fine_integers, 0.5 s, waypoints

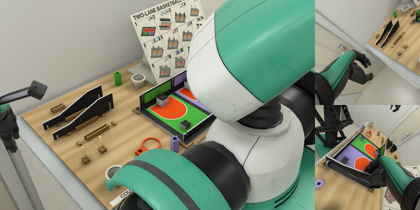R 457 -488 102, -5 2 -100, 0 100 2, 2, tips 14 39 125, 21 56 126, 3 56 126, -10 40 66, -22 39 60. L 445 279 243, 0 0 -100, -94 34 -1, 24, tips 15 -27 124, 24 -67 125, 6 -66 125, -10 -40 66, -22 -40 59. Base. Camera -110 368 707, 57 -54 -62, -69 -72 0
45736,-48836,10151,31,-30963,-268,224,1443,3878,12507,2120,5632,12578,320,5572,12593,-1010,4005,6562,-2169,3940,5990,44453,27942,24289,-18050,25678,-67,2445,1548,-2701,12433,2383,-6653,12545,641,-6638,12549,-968,-4047,6619,-2160,-3950,5933,0,0,0

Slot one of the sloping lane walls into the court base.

45616,-48824,10022,27,-30963,-270,247,1388,3758,12409,2127,5601,12619,541,5209,12339,-1015,4008,6541,-2146,3941,6006,44450,27942,24292,-18050,25678,-69,2452,1525,-2665,12420,2379,-6638,12542,646,-6592,12547,-969,-4046,6628,-2072,-3952,5892,0,14,-1
